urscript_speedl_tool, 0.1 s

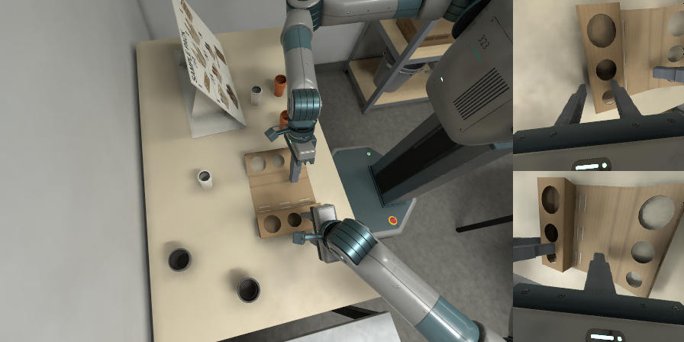R 162 736 293, 7 93 -35, -18 36 92, 0. L 195 740 147, -7 95 31, -19 -31 93, 52. Camera 779, 6 92 39, 100 -6 0

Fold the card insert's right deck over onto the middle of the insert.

speedl(in_tool([-0.006, 0.141, -0.153, 0.00, 0.00, 0.00]), a=5) # right
rq_move(255) # right
speedl(in_tool([-0.004, 0.001, -0.002, 0.00, 0.00, 0.00]), a=5) # left
rq_move(152) # left
